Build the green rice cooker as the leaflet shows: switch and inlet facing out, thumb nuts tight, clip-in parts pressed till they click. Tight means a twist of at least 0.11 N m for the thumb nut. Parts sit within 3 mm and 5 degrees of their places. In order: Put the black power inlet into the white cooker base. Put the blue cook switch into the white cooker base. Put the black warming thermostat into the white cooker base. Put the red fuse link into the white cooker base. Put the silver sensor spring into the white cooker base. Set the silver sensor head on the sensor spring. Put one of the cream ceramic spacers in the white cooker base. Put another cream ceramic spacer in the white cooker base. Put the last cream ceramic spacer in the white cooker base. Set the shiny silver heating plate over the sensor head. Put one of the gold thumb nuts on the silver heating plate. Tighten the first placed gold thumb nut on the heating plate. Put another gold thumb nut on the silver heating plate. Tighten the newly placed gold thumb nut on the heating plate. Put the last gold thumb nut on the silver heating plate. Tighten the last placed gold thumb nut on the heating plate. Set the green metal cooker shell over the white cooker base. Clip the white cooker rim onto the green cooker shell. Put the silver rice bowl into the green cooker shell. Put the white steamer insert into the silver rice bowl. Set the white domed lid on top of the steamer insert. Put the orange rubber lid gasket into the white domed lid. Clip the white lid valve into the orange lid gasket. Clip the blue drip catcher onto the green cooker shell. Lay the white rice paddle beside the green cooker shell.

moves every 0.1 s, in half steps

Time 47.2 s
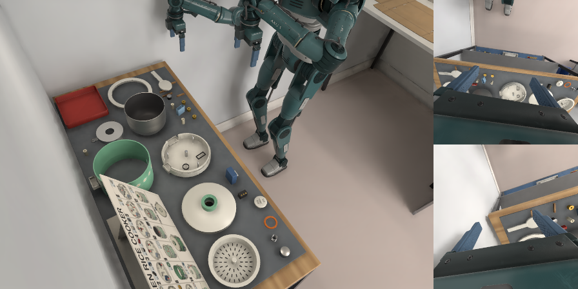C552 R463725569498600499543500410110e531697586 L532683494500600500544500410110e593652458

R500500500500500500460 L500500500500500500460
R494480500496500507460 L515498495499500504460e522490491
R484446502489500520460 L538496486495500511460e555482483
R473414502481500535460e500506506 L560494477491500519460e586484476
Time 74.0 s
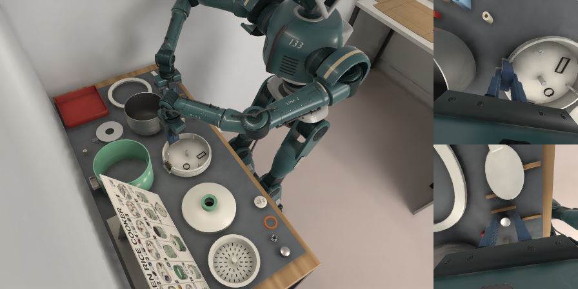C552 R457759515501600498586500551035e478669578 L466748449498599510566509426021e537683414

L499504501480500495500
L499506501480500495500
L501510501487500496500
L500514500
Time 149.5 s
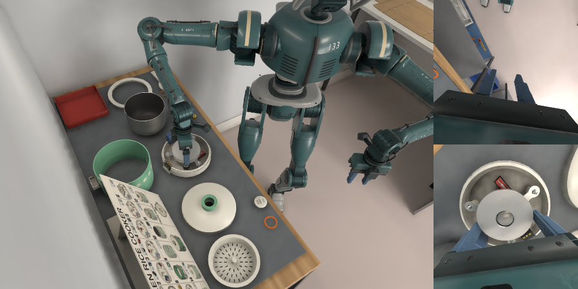C552 R478750433498600500520500402110e450662495 L629729391500600500600500492040e694675428

R480490495
R481482496
R489470498500498500500
R496458496500494500500
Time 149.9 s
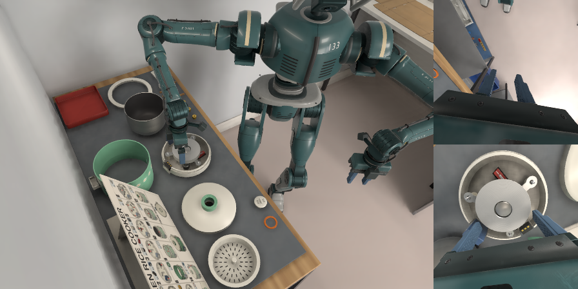C552 R475746432498600500521500402110e450662497 L629729391500600500600500492040e694675428

R501448493500482500500
R500442489500468500500
R499444483500456500500
R499448480501450499500
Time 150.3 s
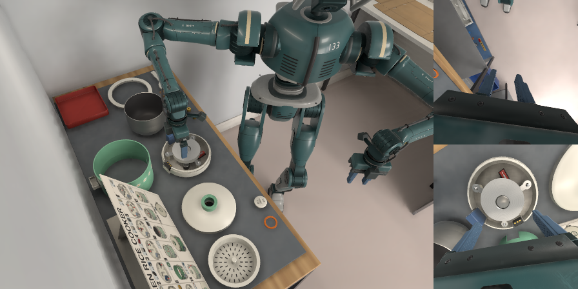C552 R475735430498600499541500409110e450661499 L629729391500600500600500492040e694675428

R499454480501452499500
R498462484500460500500
R500478492500478500500
R500492497500492500500
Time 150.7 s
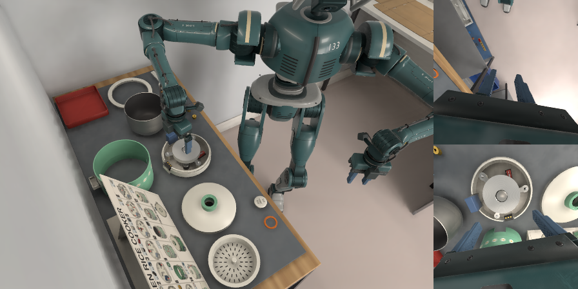C552 R474727427499600499564500423110e450661497 L629729391500600500600500492040e694675428

hold
hold
hold
B500500495
B500500486
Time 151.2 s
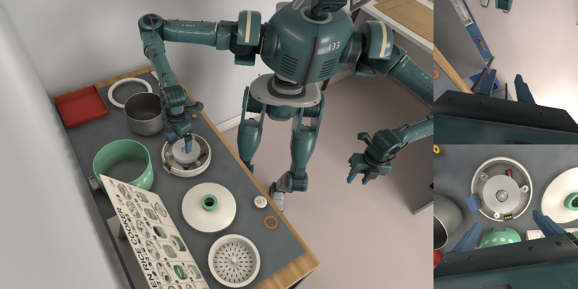C552 R474727427499600499564500423110e450661498 L628729391500600500600500492040e694675427

B500500475
B500500465
B500500455
B500500447
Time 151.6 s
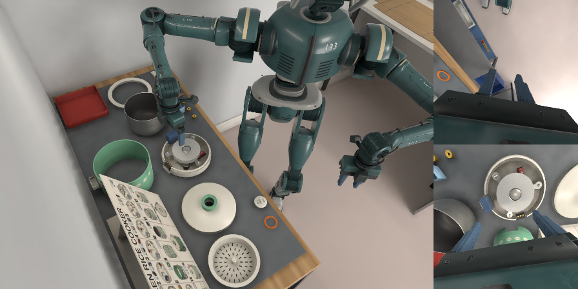C552 R468727438498600499557500418110e450661511 L618729387500600500598500483040e687675417

B501500439
B501501432
B501501426
B500501422
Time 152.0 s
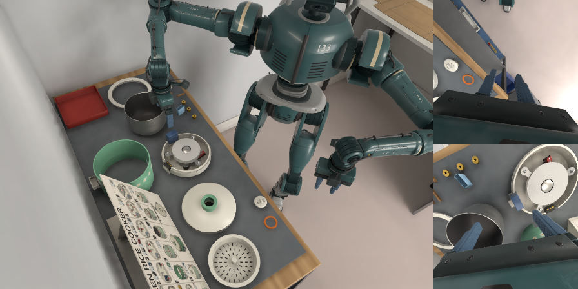C552 R458727461498600499540500408110e455661536 L596729383500600500593500464040e669675399

B501500419
B501500417
B501500416
B500501417
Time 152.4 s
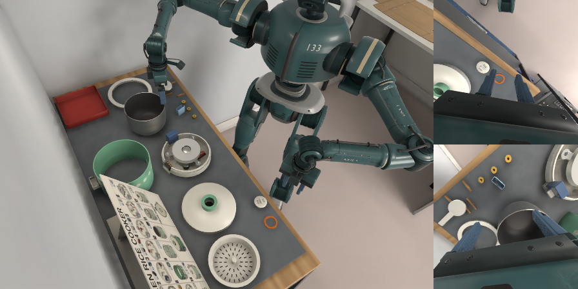C552 R453727492498600500517500401110e468661566 L568729383500600500582499443040e643675381

B501501419
B501501423
B501500428
B500500434
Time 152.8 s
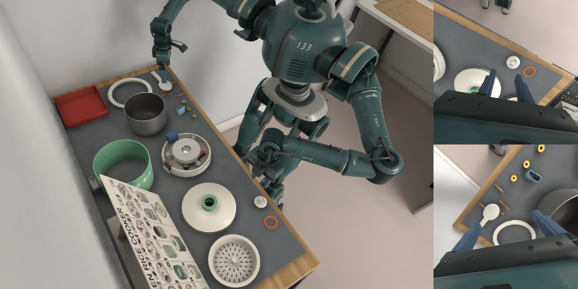C552 R455727522498600500494500400110e486661590 L542729390500600500567499426040e615675371

B500500441
B500501449
B501501458
B501500468
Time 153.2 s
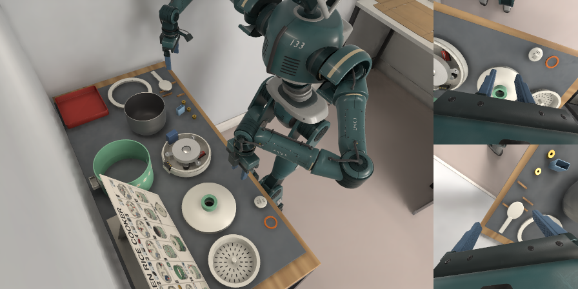C552 R460727541498600500479500402110e501661604 L526729397500600499555499416040e596675368

B500500478
B500500489
hold
hold
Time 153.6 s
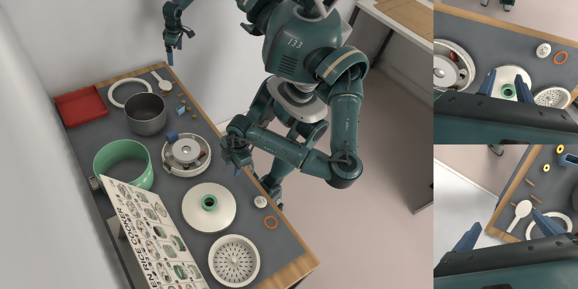C552 R462727546498600500475500403110e505661607 L522729400500600499551499414040e590674367

hold
hold
L499500504500502500492
L487506526500510500500
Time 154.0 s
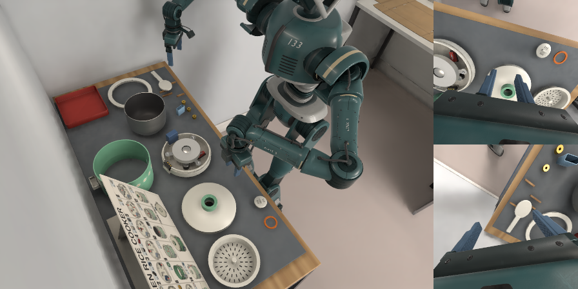C552 R462727546498600501475500403110e505661607 L522729400500600499551500414035e590675367

L474512555500520500500
L463518583500528500500
L457520602500536500500
L450522615500540500500
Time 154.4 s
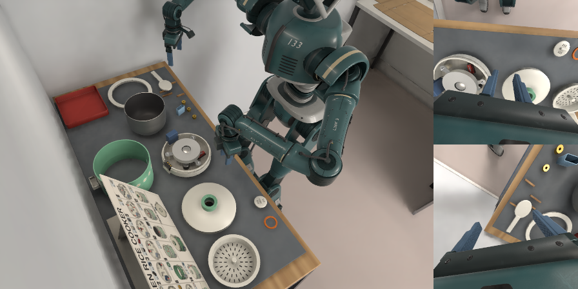C552 R462727546498600501475500403110e505661607 L515733416500600500534499406032e576678372

L446524622500542500500e394516557
L446526625500544500500
L446524622500544500500
L447524621501544501500
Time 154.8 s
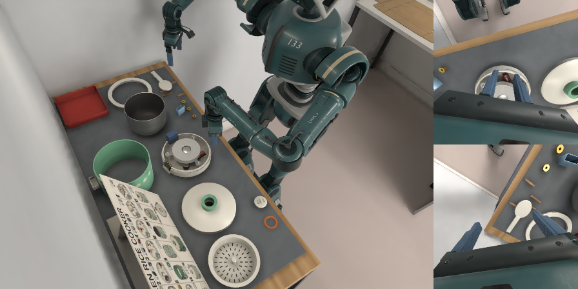C552 R462727546498600501475500403110e505661607 L504738442501600499503499400032e555682387

L447522621501544501500
L446522622501544501500
L446524622501544501500e431502608
L449526616501542501500
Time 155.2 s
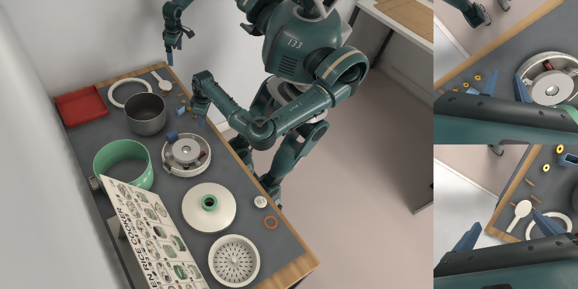C552 R462727546498600501475500403110e505661607 L493743467500600500472500404032e539684408

L451528605500536503500
L464538579501528501500
L479544549500518500500
L491532522
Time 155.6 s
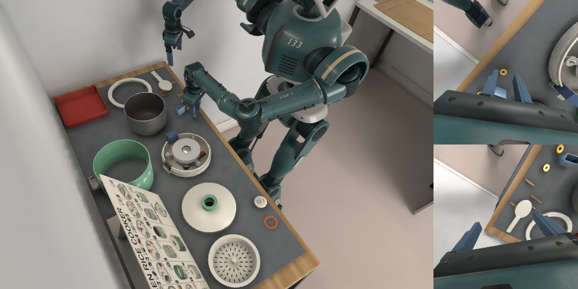C552 R462727546498600501475500403110e505661607 L486750485501600499452500412032e533687427

L497512506500502503500
hold
L499500499
hold
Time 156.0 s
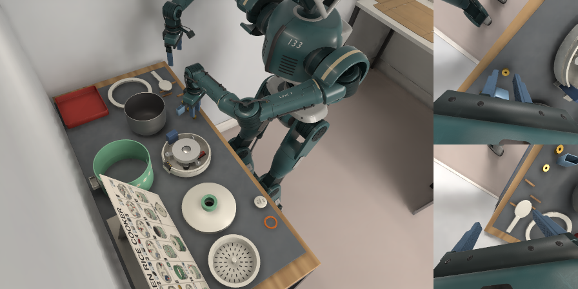C552 R462727546498600501475500403110e505661607 L485752486499600499451499413032e533687428

hold
L500510500501500499500
L499520501
L499530501
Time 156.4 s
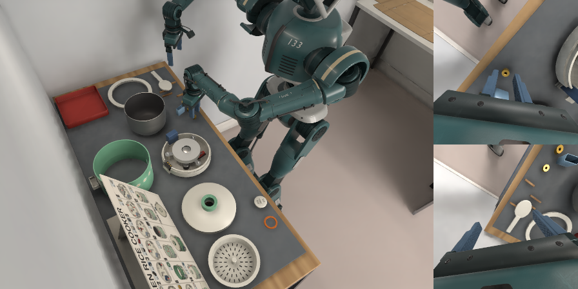C552 R462727546498600501475500403110e505661607 L485754486500600500451500413032e533688428

L500532500
L500522497
hold
L500500500
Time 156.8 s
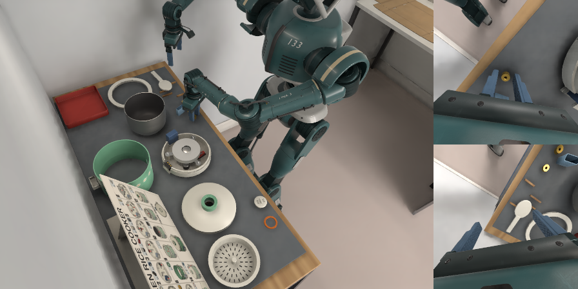C552 R462727546498600501475500403110e505661607 L485758486500600500451500413032e534690429

hold
L500500500500500500468
hold
hold
hold
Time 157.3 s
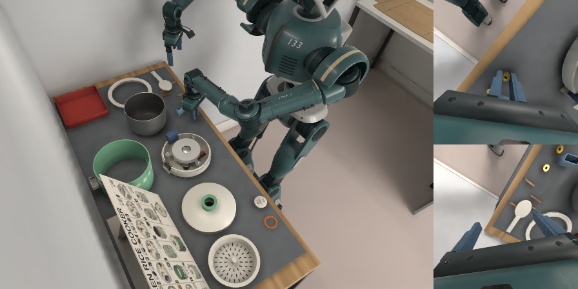C552 R462727546498600501475500403110e505661607 L485758486500600500451500413016e534690429

hold
hold
L500496500
L500478494
L501456484
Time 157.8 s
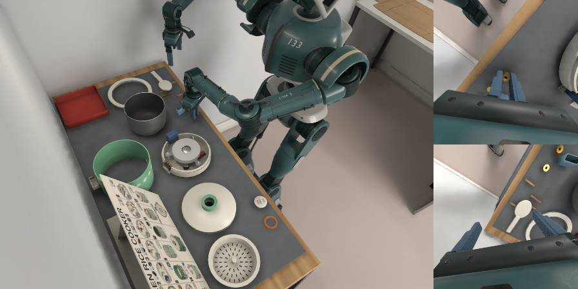C552 R462727546498600501475500403110e505661607 L485755485500600500451500413016e534690429

L506444453e501468446
L510444422
L512448391
L513452378500498500500
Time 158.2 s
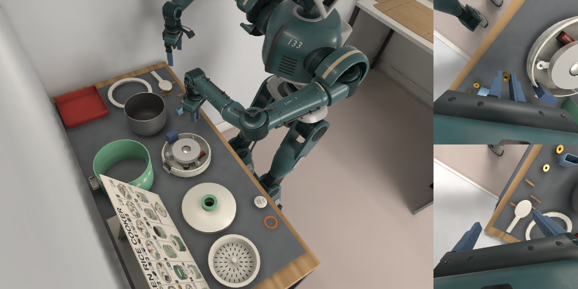C552 R462727546498600501475500403110e505661607 L487744468499600500451500413016e536684413

L513460369
L515468366
L517478365e558476415
L517488368e560478424
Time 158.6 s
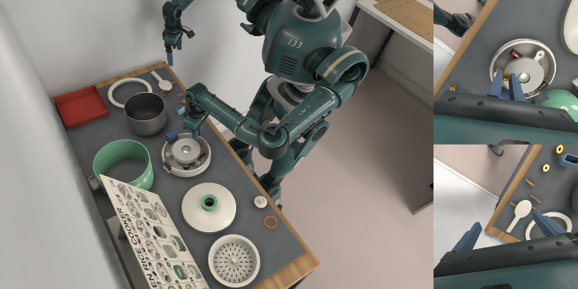C552 R462727546498600500475500403110e505661607 L490738440499600500452500412016e547679393

L516500381499498499500
L514508398
L509522432
L506532462
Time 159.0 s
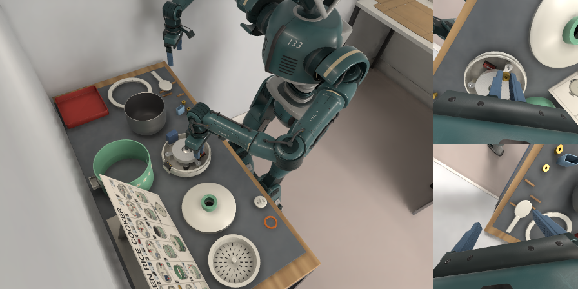C552 R462727546498600501475500403110e505661607 L492741422500600500453500412016e557678383

L502526486
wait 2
L500500500
hold
L499504499
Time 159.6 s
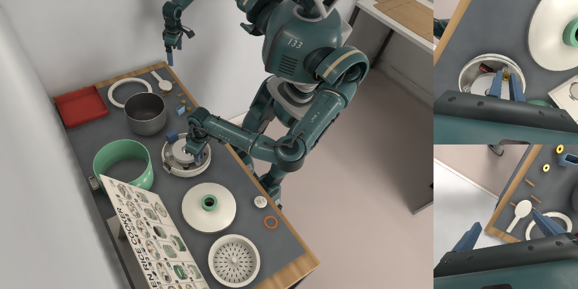C552 R462727546498600501475500403110e505661607 L492743420500600499453499412016e558680383

L499508499
L497514500500498500500
L497518500
hold
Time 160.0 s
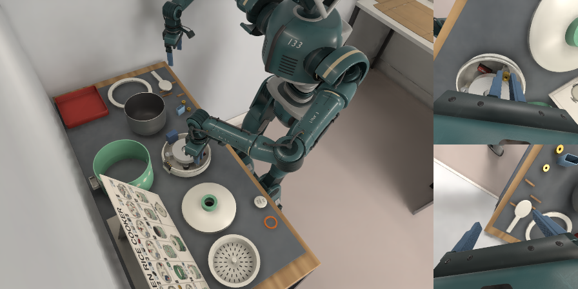C552 R462727546498600501475500403110e505661607 L492746420500600500454499411016e558681384

L500504500
hold
hold
L500504500
L501508499
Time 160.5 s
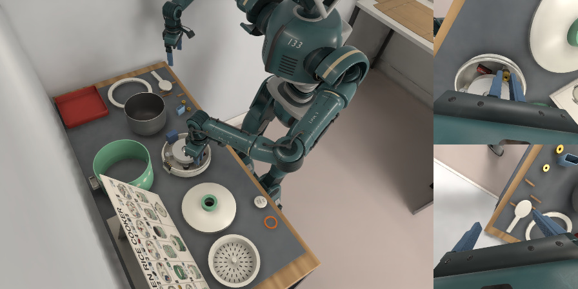C552 R462727546498600501475500403110e505661607 L492747420500600500454499411016e558681384

L501510499
L500508500500506500500
L500506500500540500500
L500506500500574500500
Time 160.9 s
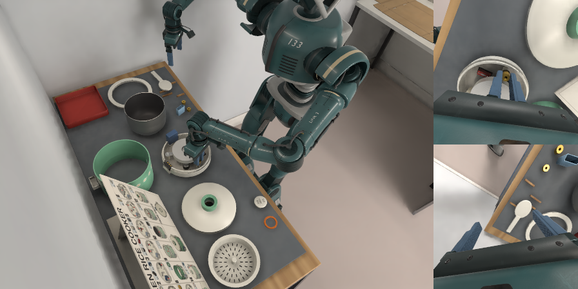C552 R462727546498600501475500403110e505661607 L492747420500600500438500421016e558682384

L500506500500594500500e496488499
L500506500500592500500
L500504500500560500500
L500502500
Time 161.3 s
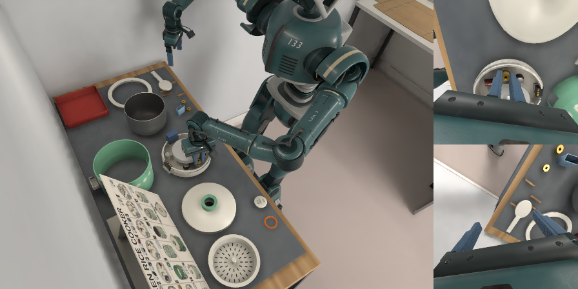C552 R462727546498600501475500403110e505661607 L492747421500600500408500462016e557679384

L500500500
hold
hold
L500500500500500500514
L500500500500500500508
